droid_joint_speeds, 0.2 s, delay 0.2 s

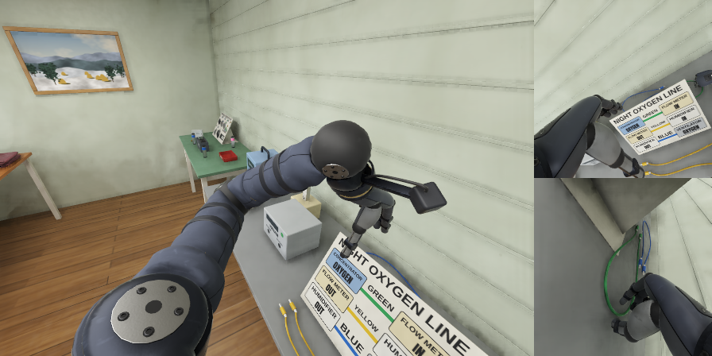R joints 41 20 -58 51 69 -26 -70, 657 -138 24, 45 -15 -88, 33 94 1, 15, tips 15 26 124, 15 68 125, 7 44 74, -10 40 66, -21 39 60. L joints 73 51 -36 133 71 -115 62, 431 218 503, 0 0 -100, -100 0 0, 96, tips 15 12 123, 21 -106 124, 4 -106 125, -13 -107 122, -28 -104 102. Torso joints 856. Base. Head 55 28. Camera 103 75 796, 51 72 -47, 82 -57 0

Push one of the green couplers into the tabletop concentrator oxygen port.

[0.00, -0.05, 0.01, -0.10, 0.07, 0.02, -0.11, 0.84, 0.000, 0.000, 0.000, 0.000, 0.000, 0.000, 0.000, 0.000, 0.000, 0.000, 0.000, 0.000, 0.000, 0.000, 0.000, 0.00, 0.00, 0.00, 0.00, 0.00, 0.00, 0.00, 0.00, 0.000, 0.000, 0.000, 0.000, 0.000, 0.000, 0.000, 0.000, 0.000, 0.000, 0.000, 0.000, 0.000, 0.000, 0.000, 0.000, 0.000, 0.000, 0.00, 0.00, 0.00]
